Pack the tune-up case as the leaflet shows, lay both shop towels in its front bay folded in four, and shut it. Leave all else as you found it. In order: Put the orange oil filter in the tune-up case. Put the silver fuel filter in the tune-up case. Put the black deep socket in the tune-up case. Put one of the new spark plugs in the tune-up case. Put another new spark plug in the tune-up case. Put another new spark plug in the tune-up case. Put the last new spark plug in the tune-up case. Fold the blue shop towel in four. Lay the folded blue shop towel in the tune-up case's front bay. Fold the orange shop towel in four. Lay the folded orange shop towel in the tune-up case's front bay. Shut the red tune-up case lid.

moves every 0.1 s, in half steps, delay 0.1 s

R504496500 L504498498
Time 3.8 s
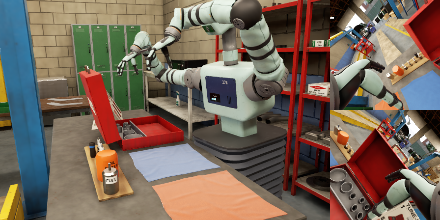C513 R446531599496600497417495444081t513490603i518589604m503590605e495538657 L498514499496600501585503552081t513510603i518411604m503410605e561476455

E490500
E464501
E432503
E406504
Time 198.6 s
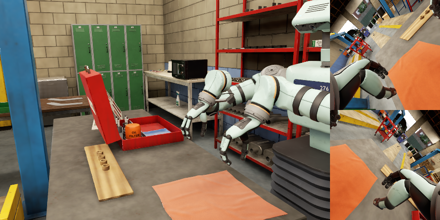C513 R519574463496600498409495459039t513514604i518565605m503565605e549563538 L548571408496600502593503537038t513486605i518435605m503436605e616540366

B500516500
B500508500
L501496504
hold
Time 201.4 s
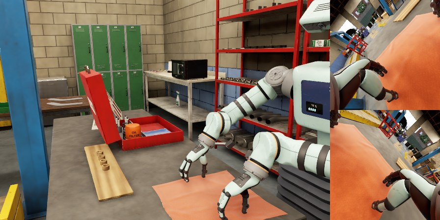C513 R517610459495600498409495460052t513507604i518571605m503572605e562581537 L545607401496600502593503536052t512493605i518429605m503428605e620562364

R501506502 L501504502
R502504501 L502502501
hold
hold
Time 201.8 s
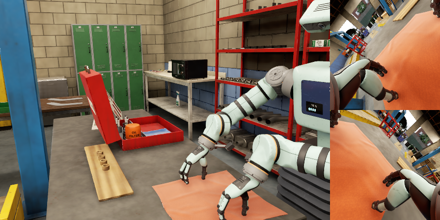C513 R517612459495600498409494460053t512507604i518571605m503572605e562582538 L545608401496600502593504536053t512493605i518429605m503428605e620563365

R502498501
Rt500504500i500496500m500497500 Lt500497500i500503500m500503500
Rt500506500i500494500m500495500 Lt500495500i500505500m500505500
Li500505500
Rt500505500i500495500m500495500 Lt500495500i500505500m500505500
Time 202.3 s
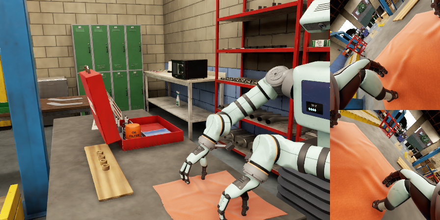C513 R517612459495600498409495460046t512510604i518567605m503569605e562582538 L545608401496600502593503536048t512492605i518432605m503431605e620563365

Rt500504500i500495500m500495500 Li500505500m500505500
Rt500504500i500495500m500495500 Lt500496500i500505500m500505500
Rt500504500i500496500m500495500 Lt500495500i500505500m500505500
Rt500504500i500496500m500496500 Li500505500m500505500
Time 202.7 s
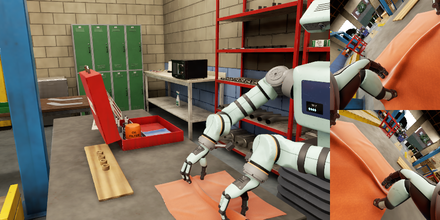C513 R517612459495600498409495460037t512513604i518562605m503563605e562582538 L545608401496600502593503536040t512489605i518437605m503436605e620563365

Rt500504500i500496500m500496500 Lt501495500i500505500m500505500
Rt500504500i500496500m500496500 Lt501495500i500505500m500505500
Rt500505500i500496500m500496500 Lt501495500i500505500m500505500
Rt500505500i500496500m500496500 Lt500495500i500505500m500505500
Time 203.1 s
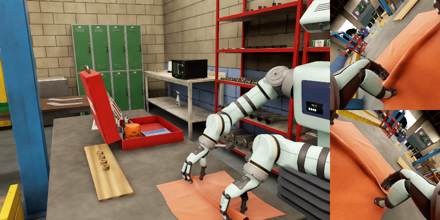C513 R517612459495600498409495460029t512517604i518557605m503559605e562582538 L545608401496600502593503536031t512486605i518443605m503442605e620563365

Rt500505500i500496500m500496500 Lt500494500i500505500m500505500
Rt500505500i500496500m500496500 Lt500494500i500505500m500505500
Rt500505500i500496500m500496500 Lt500494500i500505500m500505500
Rt500505500i500496500m500496500 Lt500493500i500505500m500505500
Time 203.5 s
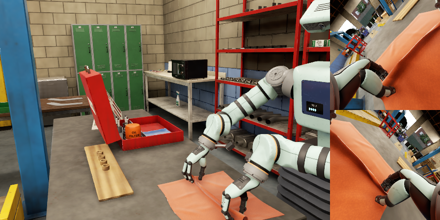C513 R517612459495600498409495460020t512521605i518553605m504554605e562582538 L545608401496600502593503536021t512482605i518449605m503448605e620563365

Rt500505500i500495500m500496500 Lt500493500i500505500m500505500
Rt500506500i500495500m500495500 Lt501493500i500505500m500505500
Rt500506500i500495500m500495500 Lt501492499i500506500m500505500
Rt500506500i500495500m500495500 Lt501492499i500506499m500505500
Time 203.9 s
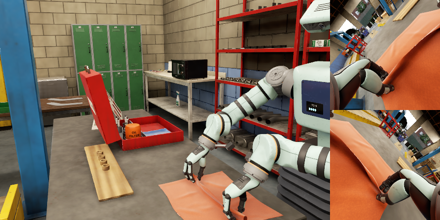C513 R517612459495600498409495460009t512526605i518548605m504549605e562581538 L545608401496600502593503536009t512476605i518454606m503454605e620563365

Rt500506500i500495500m500495500 Lt500493500i500506499m500505500
Rt500507499i500494499m500495500 Lt500495500i500505498m500505500
Rt500508499i500493498m500495500 Lt500494500m500505500
Rt500508499m500495499 Lt500496499i499501500m500501500
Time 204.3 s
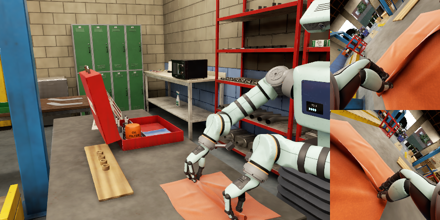C513 R517612459495600498409495460000t512530605i518543606m503544606e562581538 L545608401496600502593503536000t513471605i519459605m503459606e620563365

Rt501505499i499497499m500498499 Lt501491497i498504498m501503498
Rt501510497i498494498m500496498 Lt501486495i498508497m501504497
Rt501515495i498491496m500495497
hold
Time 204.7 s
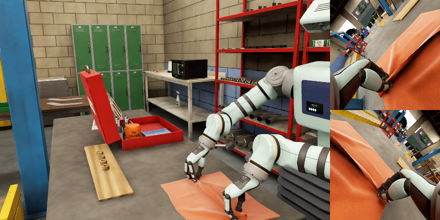C513 R517612459495600498409495460000t512531606i518543606m503543606e562581538 L545608401496600502593503536000t513470605i518458605m504460605e620563365

hold
hold
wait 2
R499494502 L502494501
R499486502 L502486501
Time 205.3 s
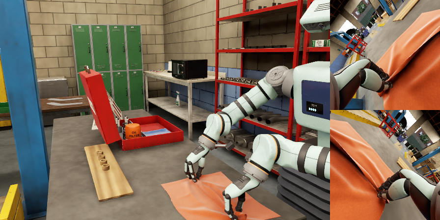C513 R517612459495600498409495460000t512532605i518543606m503542605e562581537 L545608401496600502593503536000t513470605i518459605m504460605e620563365

R500480500 L500480500
R502476501500502500500 L500478500500502500500
R502476501 L502476501
R500478500 L502476501
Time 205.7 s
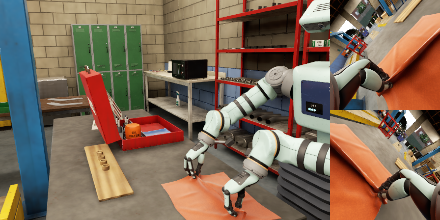C513 R517608459495600498408495461000t512532605i518543606m503541605e561580537 L545605401496600502594503535000t513470605i518459605m504460605e620561364

R500474500 L500476500
R498470499 L498470499
R494462498 L494462498
R490454499 L490456497
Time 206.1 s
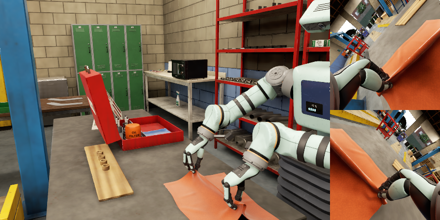C513 R516602458495600498408495461000t512532605i518543606m503541605e560579536 L544599401496600502594503535000t513470605i518459605m504460605e619559364

R488452499 L490452497
R487452496500498500500 L488452497500498500500
R484454498 L484452498
R482456497 L484454498
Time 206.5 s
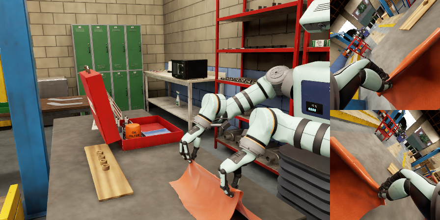C513 R512592458495600498409495460000t512532605i518543606m503541605e557574534 L541589400496600502593503536000t513470605i518459605m504460605e617553364

R480456496 L483456495
R480456496 L481456495
R479456494 L479456494
R477458493 L477458491
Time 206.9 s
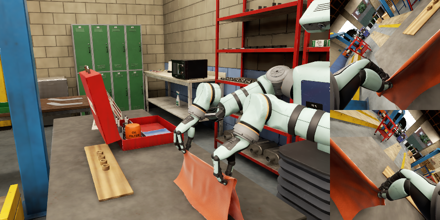C513 R507583457495600498409495460000t512532605i518543606m503541605e553568531 L536580399496600502593503536000t513470605i518459605m504460605e614548365

R477460493 L476460491
R475462493 L473462492
R471466492 L471466492
R467470491 L470472489
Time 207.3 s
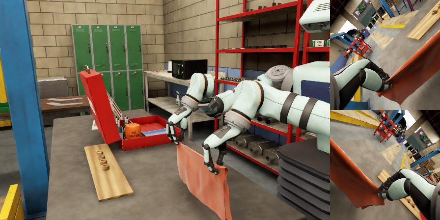C513 R501575455496600498409495460000t512532605i518543606m503541605e551562527 L530572397496600502593503536000t513470605i518459605m504460605e610543368

R469476491 L470478489
R474482490 L473484492
R476488491 L475488493
R476490491 L475490493
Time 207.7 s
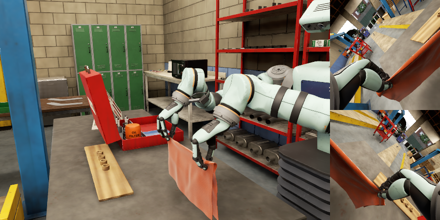C513 R494571452496600498409495460000t512532605i518543606m503541605e549556522 L523568395496600502593503536000t513470605i518459605m504460605e606541371

R475492493 L476490491
R475492493 L476492491
R479494492 L479494492
R483494493 L483494495
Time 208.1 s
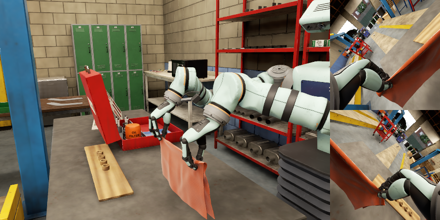C513 R488570450496600498409495460000t512532605i518543606m503541605e549553518 L517567393496600502593503536000t513470605i518459605m504460605e603539375

R492496498
L502498501
R511504505499500504500 L510504503499500502500
R519510507 L517510507499500504500
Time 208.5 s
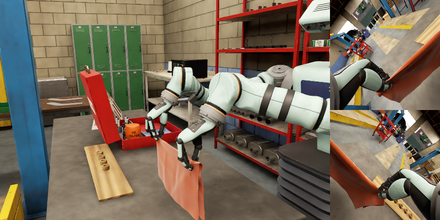C513 R486570450495600498409495460000t512532605i518543606m503541605e549552517 L515567392496600502593503536000t513470605i518459605m504460605e602539377

R524516509499500504500 L524514509499500504500
R528518510499500504500 L528518510497500503500
R532516513496500505500 L532518513496500505500
R535514516496500505500 L534516514498500506500
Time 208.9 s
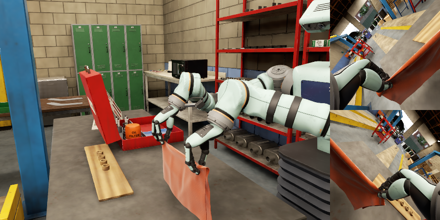C513 R491574451491600497409491460000t512532605i518543606m503541605e550557521 L520571394493600500593507536000t513470605i518459605m504460605e605542374

R537514515498500506500 L535514514498500506500
R537514515498500508500 L537512515498500508500
R537512515496500507500 L537512515498500508500e519510483
R537512515496500507500 L537512515496500507500e517508484
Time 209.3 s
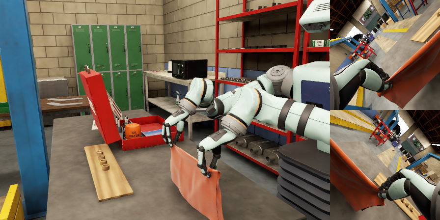C513 R499577455485599494410484460000t512532605i518543606m503541605e552564528 L527575397486599498592513536000t513470605i518459605m504460605e610546369

R535514514498500508500 L537514515496500507500
R535516514498500508500 L537516515498500508500
R534516514498500508500 L535518514498500508500
R534518514498500508500 L534520514496500507500
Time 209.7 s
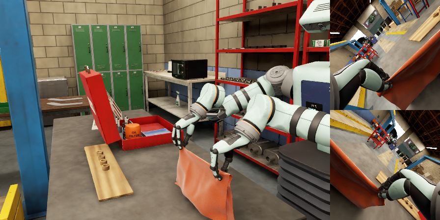C513 R506581457479597492411477461000t512532605i518543606m503541605e555570534 L535579400480598496591520535000t513470605i518459605m504460605e614549365

R535520514498500508500 L534520514496500507500
R534522514496500507500 L534520514497500510500
R534522512495500509500 L534520512497500510500
R534522512497500510500 L532522511496500507500
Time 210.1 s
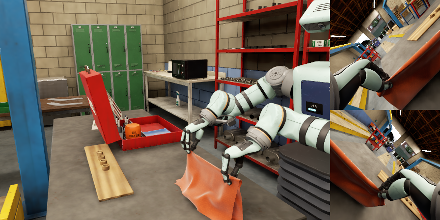C513 R513586460473596489412471462000t512532605i518543606m503541605e559576540 L542584403473596493590528535000t513470605i518459605m504460605e618554363

R532520513498500508500 L532522513496500507500
R532520513498500508500 L530520513495500509500
R530522513498500508500e516514523 L530520513496500507500
R530522513496500507500 L532522513498500508500
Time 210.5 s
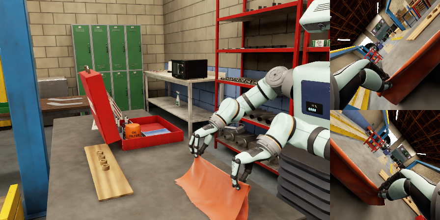C513 R520590463466593487415464462000t512532605i518543606m503541605e563581545 L549589405467594490588534534000t513470605i518459605m504460605e622559362

R528520512495500509500 L530520513498500508500
R528520510497500510500 L530520511496500507500e513518499
R528522510498500508500 L530522511496500507500e513518499
R530522511498500506500 L528522510498500508500e514522502
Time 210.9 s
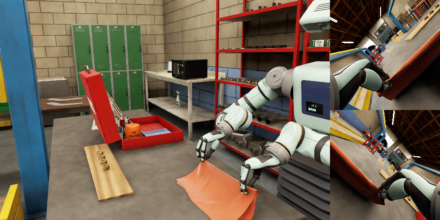C513 R525595465460590484417457463000t512532605i518543606m503541605e568585550 L555595408461591488585540533000t513470605i518459605m504460605e625565362

R528520512498500506500 L526520512498500508500e515524504
R526518512496500507500 L526518510496500507500e513522506
R524518509496500507500 L526516510496500507500e513520504
R524518509498500508500 L524518511498500508500e513520506
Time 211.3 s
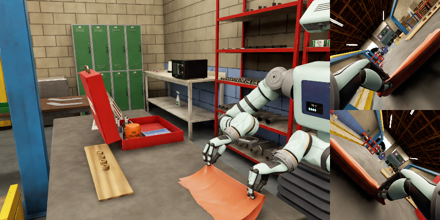C513 R531600467455588482420452464000t512532605i518543606m503541605e573588554 L561600410456589486583546532000t513470605i518459605m504460605e629570362

R524516509498500506500 L523516509498500506500e511520505
R524516509498500506500 L526518510496500505500e511520505
R524516509499500504500 L526514512
R524512509499500502500 L524512511499500502500
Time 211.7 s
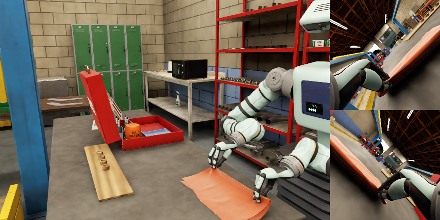C513 R536604469451585481422448465000t512532605i518543606m503541605e577590557 L566604412452586484581550531000t513470605i518459605m504460605e632574363

R523508509 L521508508
R521504508 L519506507
R519504507 L519504507
R515504506 L517502507
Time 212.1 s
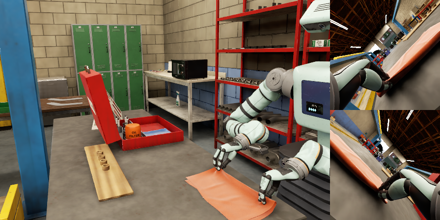C513 R541606471451585481422447465000t512532605i518543606m503541605e580592559 L570606414452586484580551531000t513470605i518458605m504460605e634578364

R510500503
R504498501 L504498501
R502498501
hold
hold
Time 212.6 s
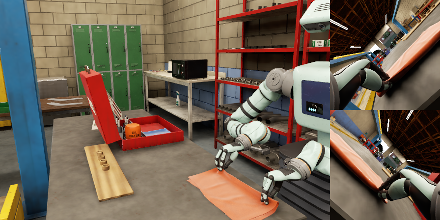C513 R542607472451585481422447465000t512532605i518543606m503541605e582593560 L572607415452586484580551531000t513470605i518458605m504460605e636579365

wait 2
L502498499
R501498498
hold
R502496501
hold
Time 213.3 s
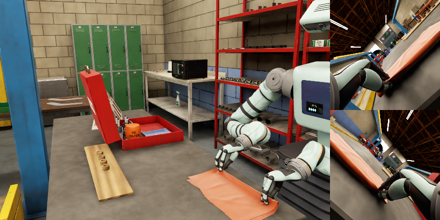C513 R542607471451585481422447465000t512532605i518543606m503541605e582593560 L572607414452586484580551531000t513470605i518458605m504460605e636579365

Rt501510496i499493497m501499499 L502496501t501490497i500505498m500501499
R504494501t501499499i500505501m501509501 L504494501t500501499i500493501m499490501
R506492502t500485500i500517501m500519501e496494501 L506492502t500513500i500481501m499478502
R508492502t500481500i499520500m500522501e496494501 L506490502t500518500i500478500m500476501
R509492505t500482500m500515500e499500502 L509490505t500516500i500483499m500484499
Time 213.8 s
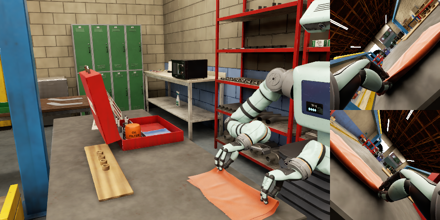C513 R542606471451585481422447465006t513530605i518548606m503549605e581593560 L572606414452586484580551531007t513471604i518453606m503451606e636579365

R511492505t500491499i500510499m500509499 L513492506i500490499
R515490506 L515490506m500498499
R519488507m500502500 L517488507e503504503
R517484507501498498500 L517486507501502498500e501498498
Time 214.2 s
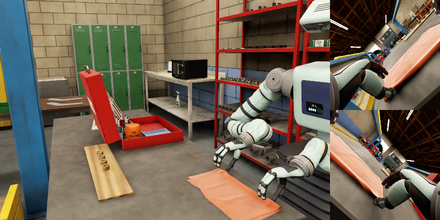C513 R545605472451585481422447465039t513514605i518565606m503565605e582593560 L574605415452586484580551531039t513486605i518435605m503435605e637581365

R513482506502494494500 L515484504502506494500e500490492
R509480505505490489500 L510480503503510488500e498478485
R507476504508486486500 L508476502506514485500e493464479
R506474502509484484500 L506474502507516483500
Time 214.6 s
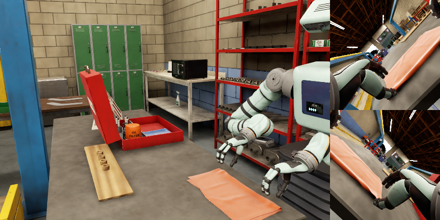C513 R548602473456588481422452461040t513513604i518566605m503566605e582592561 L577601416455589487584546528040t513487604i518434605m503435605e637578363

R502474499509482484500 L502474501505518483500
R498472499508480486500 L498474499503520482500
R498474499508480486500 L495474496502520484500
R497474497508480486500 L492472498502520484500
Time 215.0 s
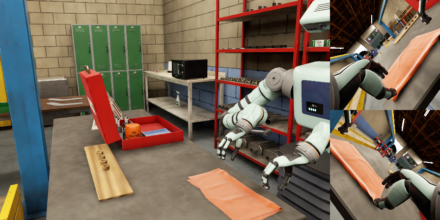C513 R548598473469593481423464447040t513513604i518566605m503566605e576587563 L577596416466594496593534517040t513487604i518434605m503435605e635568358

R493474494510478488500 L490474497502520484500
R491478495507480490500 L488478497501520488500
R493482496506486493500 L488482497500516492500
R497488497503492497500 L494488498502510494500
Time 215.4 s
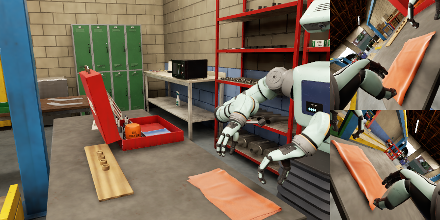C513 R547594471481597484430475433040t513513604i518566605m503566605e569578564 L574591415477597502597523503040t513487604i518434605m503435605e635557353

R498494499501496498500 L498494499
L502496499500500500500
R502496501
hold
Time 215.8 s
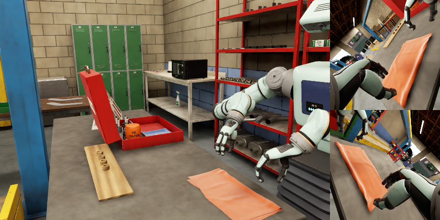C513 R546593471484597485432478430040t513513604i518566605m503566605e567576564 L572590415480598503598520498040t513487604i518434605m503435605e635554352

R502498499500498500500t500495500i500505500m500505500 L498498501500502500500t500505500i500495500m500495500
R504498493501492498500t500492500i500508500m500508500 L491498504501508498500t500508500i500492500m500492500
R506498487502484499500 L484498506499516496500
R505498483503476497500 L473498507499522496500
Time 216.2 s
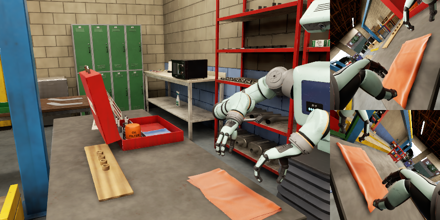C513 R547593470485598484434478428047t512510604i518570606m503570605e567576563 L571590415480598504598520496048t512491605i518430605m503431605e635554352

R504500480503472497500 L469500508499526496500
R504502478505470497500 L468502510499528496500e484484504
R507502477505468497500t500499500 L468502510499528496500
R507502477503470497500 L470502510499528496500
